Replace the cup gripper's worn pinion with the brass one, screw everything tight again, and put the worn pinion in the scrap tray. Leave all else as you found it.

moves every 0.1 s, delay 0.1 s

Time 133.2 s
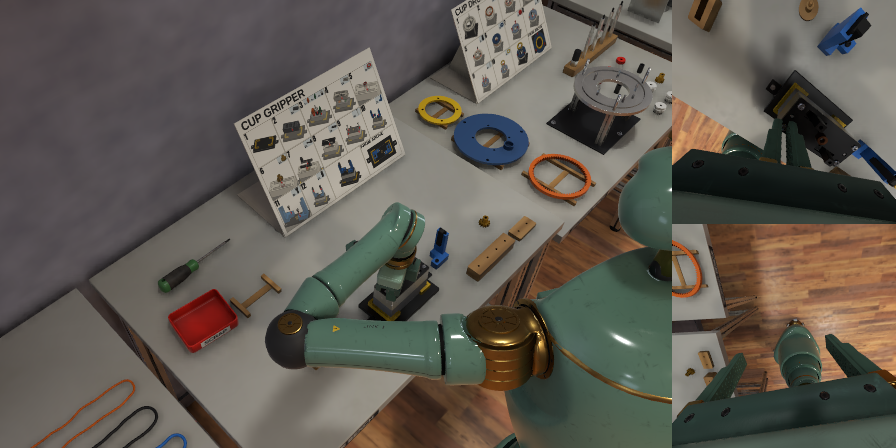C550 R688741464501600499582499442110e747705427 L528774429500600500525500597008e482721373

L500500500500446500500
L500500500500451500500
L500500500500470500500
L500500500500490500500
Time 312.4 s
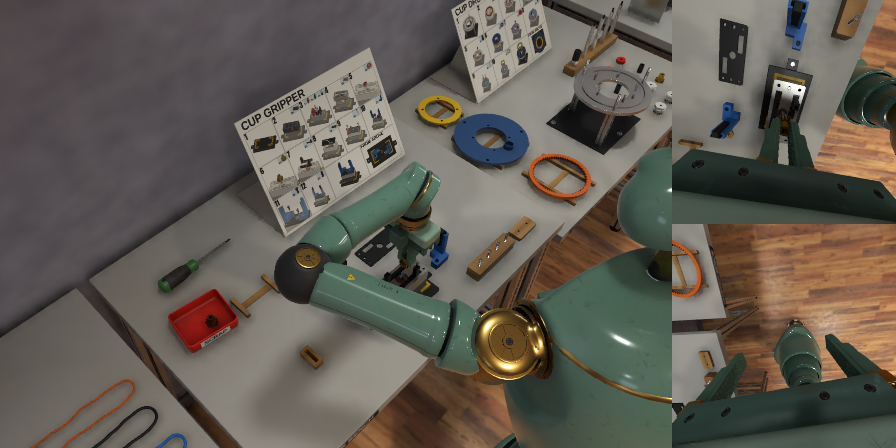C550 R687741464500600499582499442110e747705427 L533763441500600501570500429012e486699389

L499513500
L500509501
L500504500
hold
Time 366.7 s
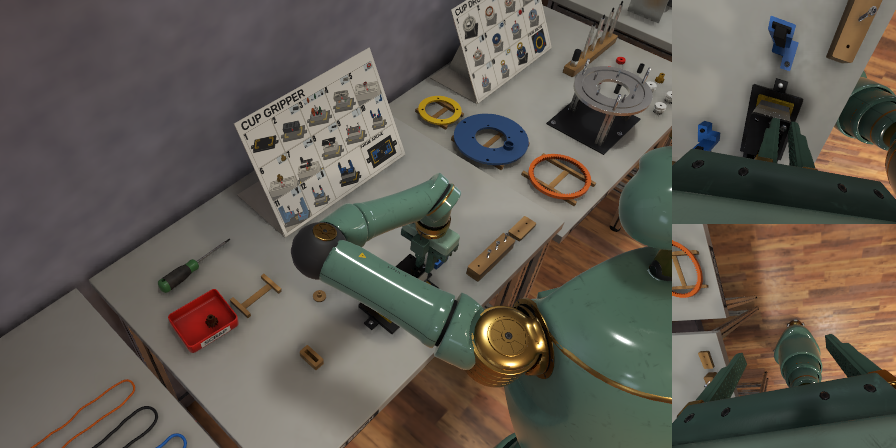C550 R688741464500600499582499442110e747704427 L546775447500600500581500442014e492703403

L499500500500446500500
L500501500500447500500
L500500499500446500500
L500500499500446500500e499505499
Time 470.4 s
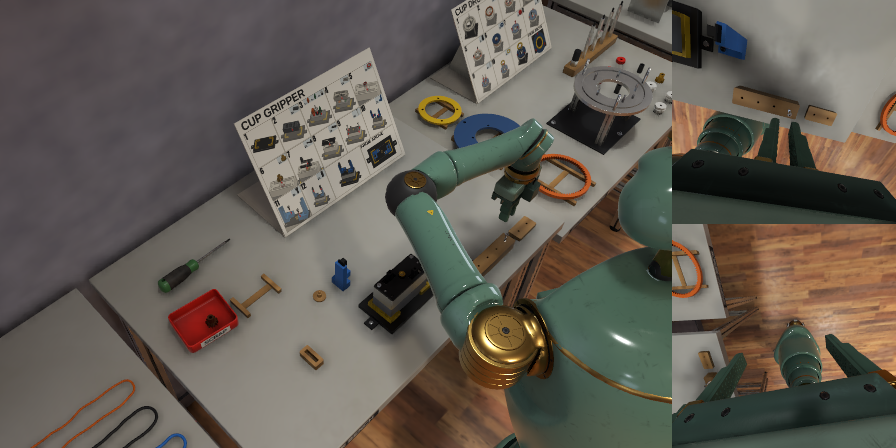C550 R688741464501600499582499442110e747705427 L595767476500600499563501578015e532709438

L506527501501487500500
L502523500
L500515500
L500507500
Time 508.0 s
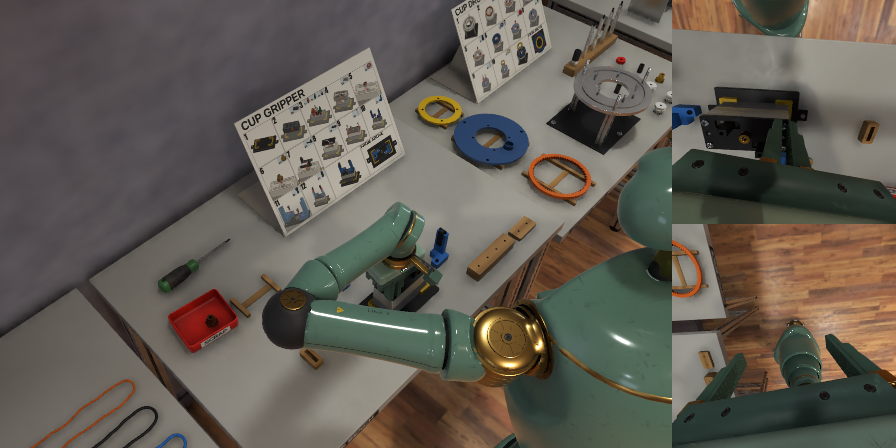C550 R688741464500600499582499442110e747705427 L527775429500600500418500443008e482708374

L501500500500500500514
L501500500500500500507
hold
hold
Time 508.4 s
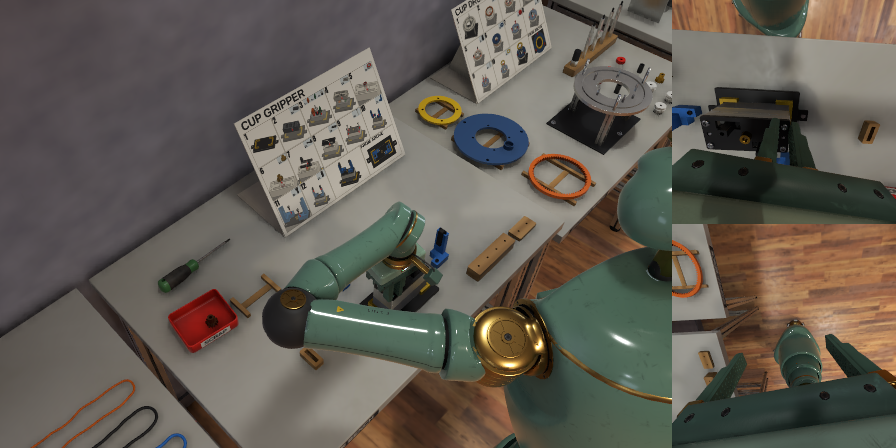C550 R688741464500600499582499442110e747705427 L527775430500600500418500443015e482708375

L500496499
L499491499
L499485500
L500479500
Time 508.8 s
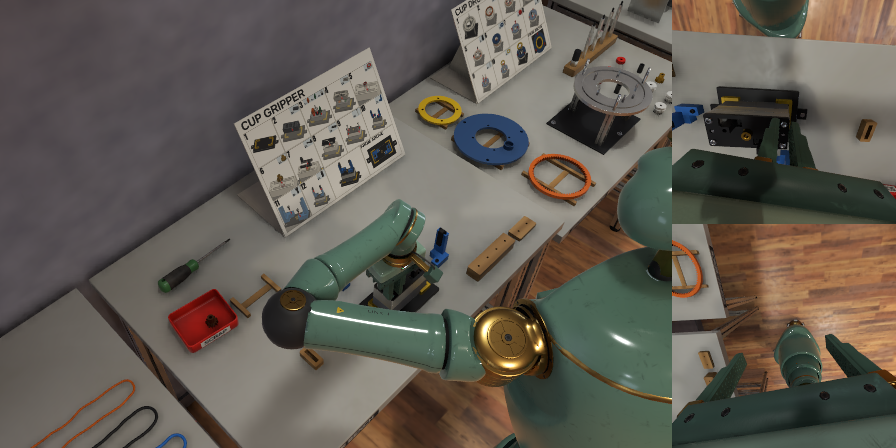C550 R688741464500600499582499442110e747705427 L527772429500600500418500443015e482708374

L506478507500489500500
L516483520500469500500e506488529
L524490531500455500500e510490543
L528497536500449500500e513494547
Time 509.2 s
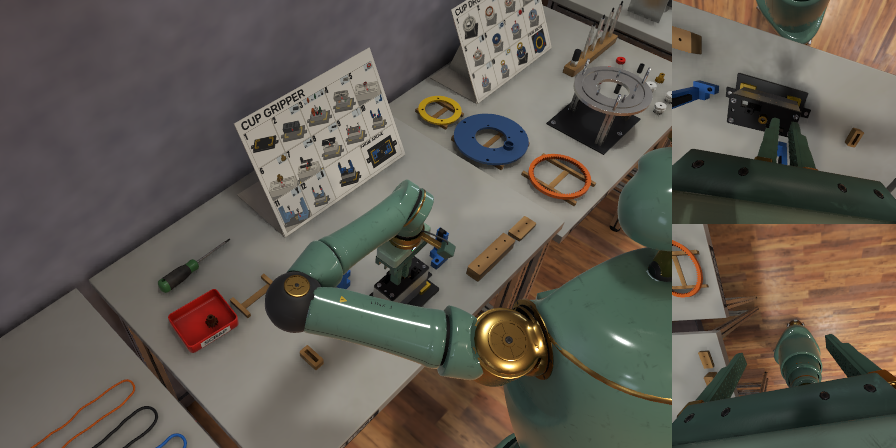C550 R687741464501600499582499442110e747705427 L532764435500600500440500420015e483704379

L529501535500448500516
L529502535501447500500
L528504534501449500500
L527505534501451499500
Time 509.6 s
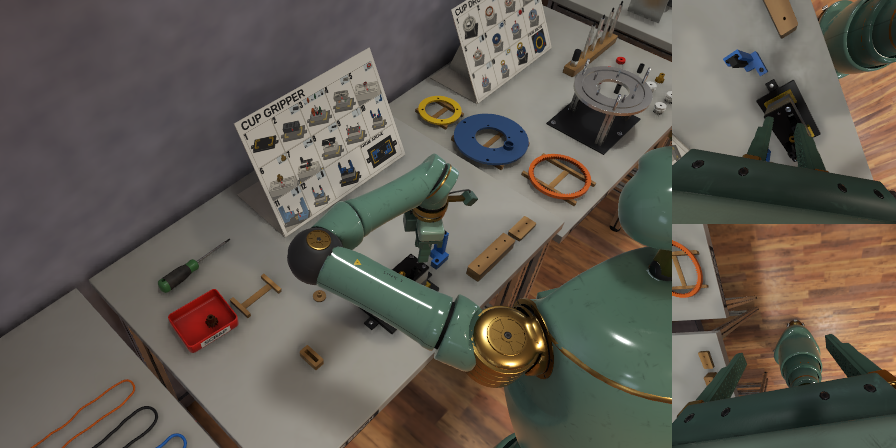C550 R688741464501600499582499442110e747704427 L544764450499600499515500401031e490703400

L524507530502458499500
L517510521501469500500
L511511513501480500500
L505509507501490500500
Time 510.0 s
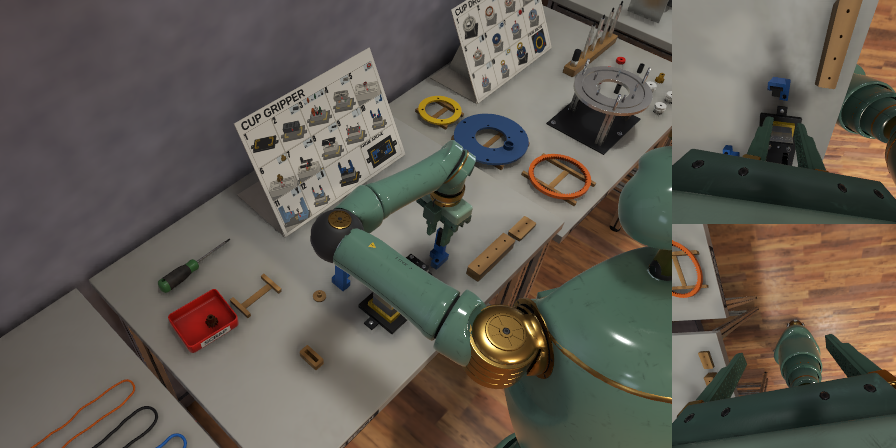C550 R688741464501600499582499442110e747704427 L554768462500600499566500425031e499708414

L501507502
hold
hold
hold
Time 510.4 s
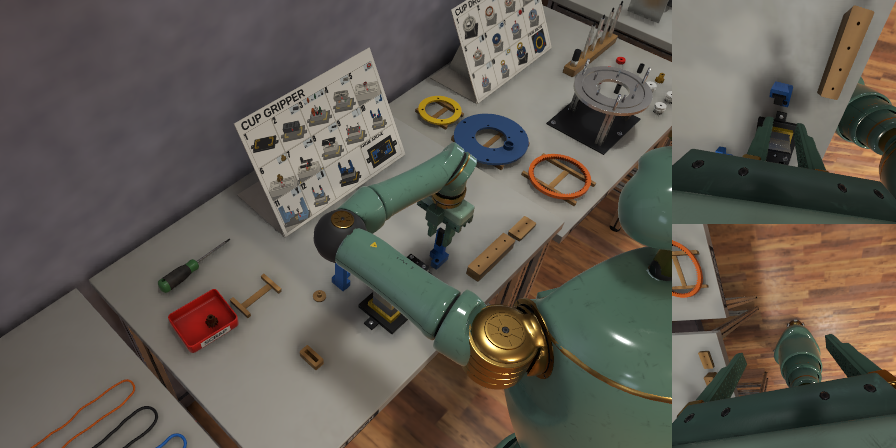C550 R688741464500600499582499442110e747704427 L555770463500600500570500429031e500710416

hold
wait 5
L501506501
L502515502
L502527502
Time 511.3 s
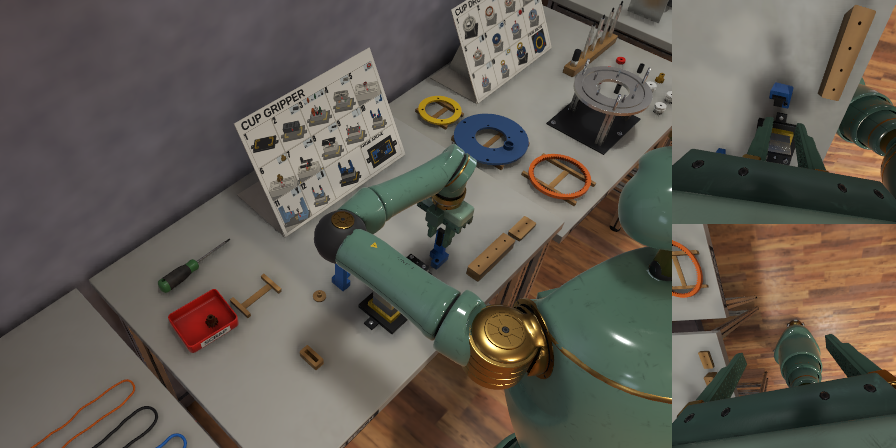C550 R688741464500600499582499442110e747704427 L555772463500600500570500428031e501711416

L502536501
L501539501
L500536501
L500525500
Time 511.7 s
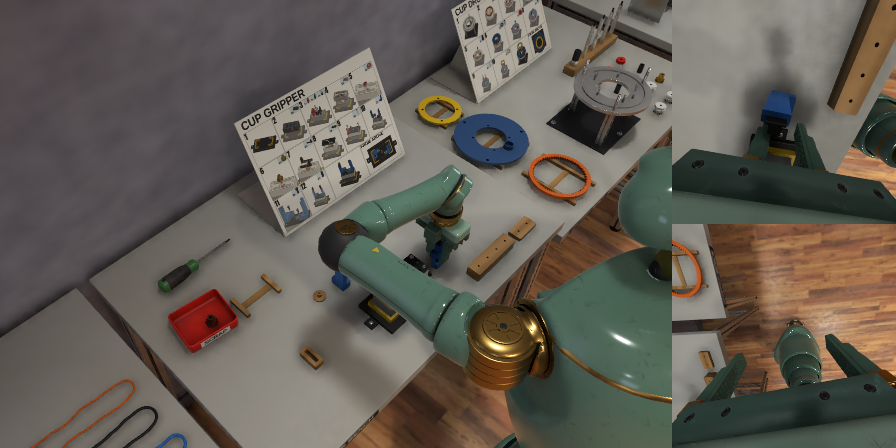C550 R688741464500600499582499442110e747704427 L556788464500600500570500428031e502719418

L500512500
L500505500
hold
hold
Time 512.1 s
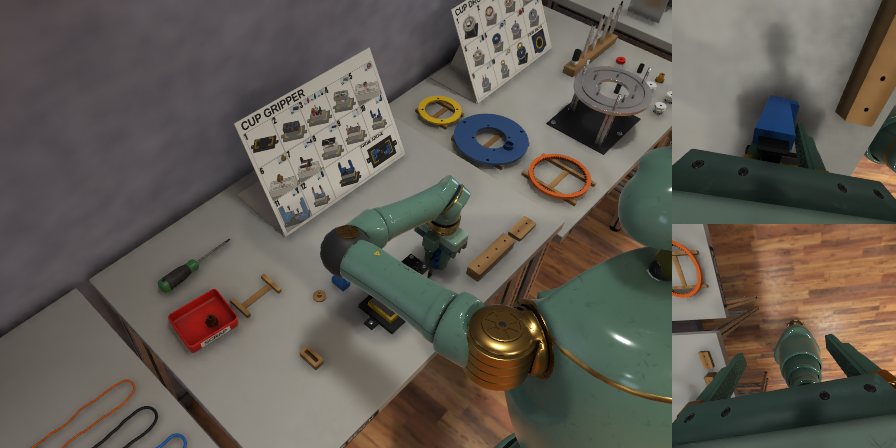C550 R688741464500600499582499442110e747704427 L556794464500600500570500428031e503723418

L500499499500499500469
hold
hold
hold
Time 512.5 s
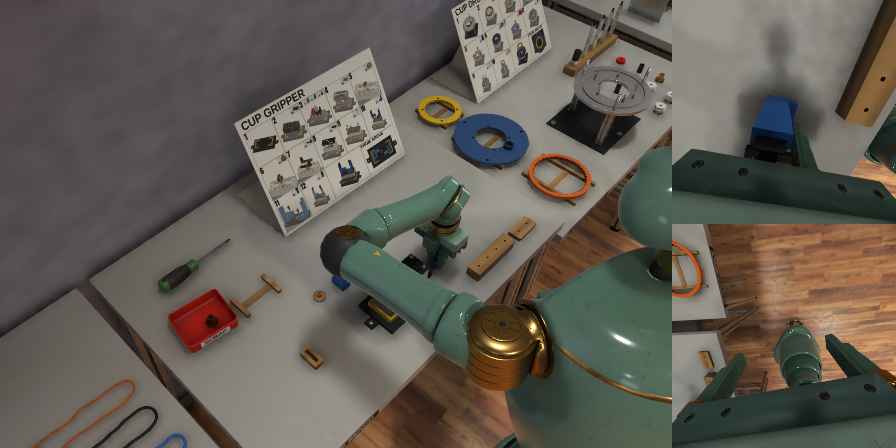C550 R688741464500600499582499442110e747704427 L556794464500600500570500429018e503723418

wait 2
L500493500
L501485500
L501474500
L500463499
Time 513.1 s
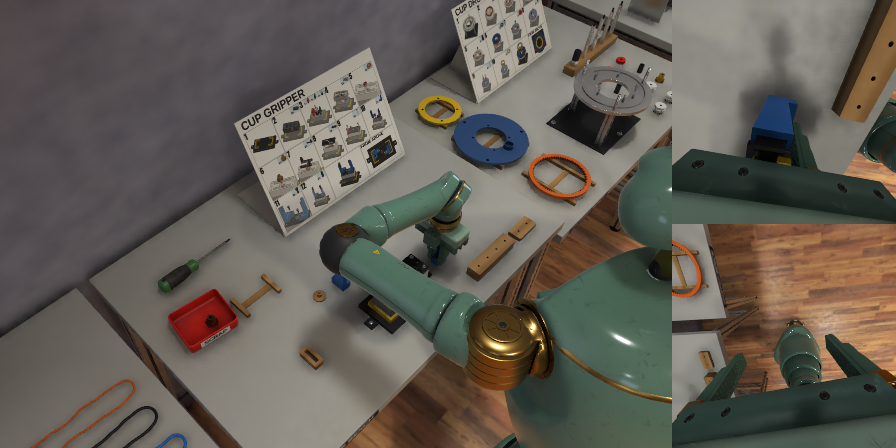C550 R688741464500600499582499442110e747704427 L556789464500600500570500429018e503721418

L500456499
L501454500
L502457500
L499462497
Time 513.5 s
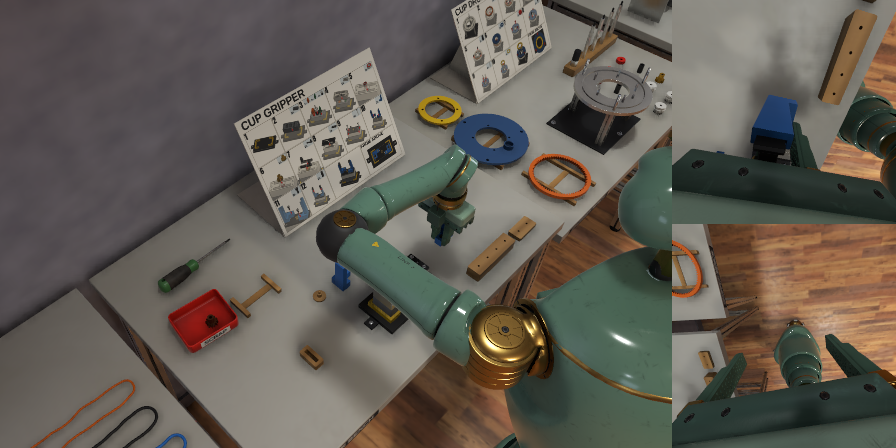C550 R688741464501600499582499442110e747704427 L556770464500600500570500429018e501711417

L482472483
L465481469
L460492465
L463500468
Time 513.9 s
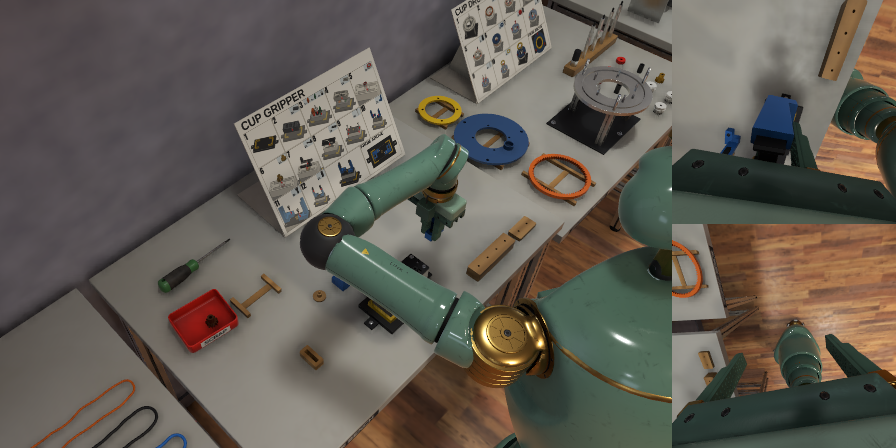C550 R688741464500600499582499442110e747705427 L546759455500600501570501429018e495704408

L473506477
L482510485
L490510492
L496508497
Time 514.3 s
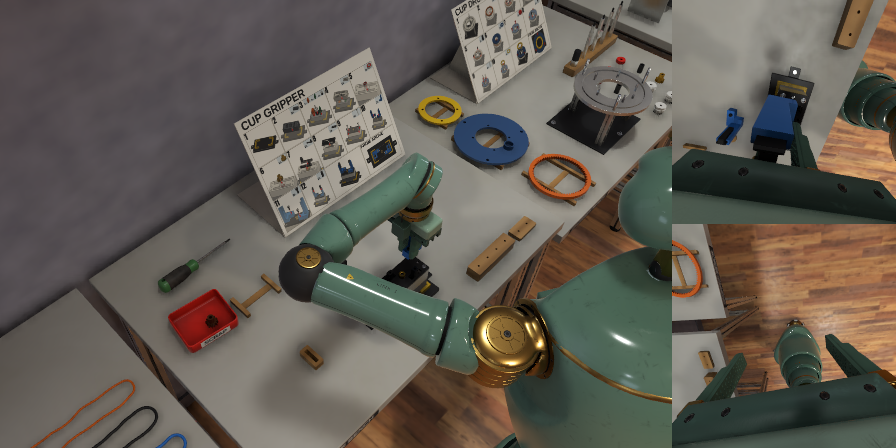C550 R688741464500600499582499442110e747705427 L535762446500600500570500429018e487706394

L499504499
hold
hold
hold
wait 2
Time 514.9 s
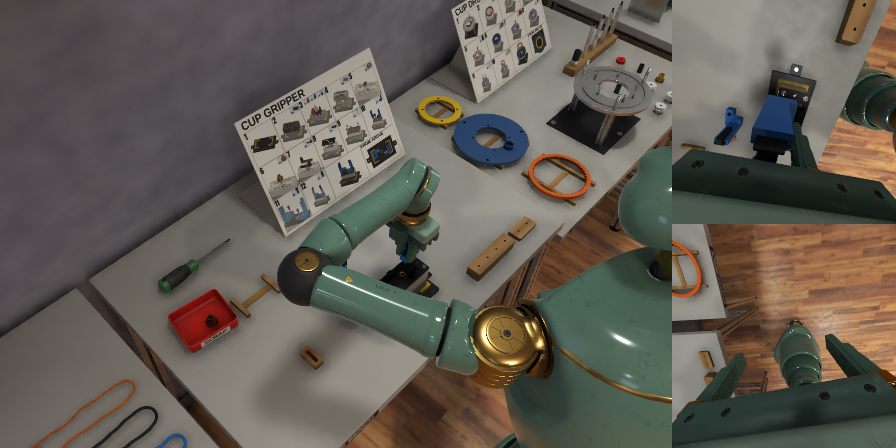C550 R688741464500600499582499442110e747704427 L535764446500600500570500429018e486707393

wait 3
L502501498
L505502496
L508503493499500501500
L510504491
L509504492499500501500
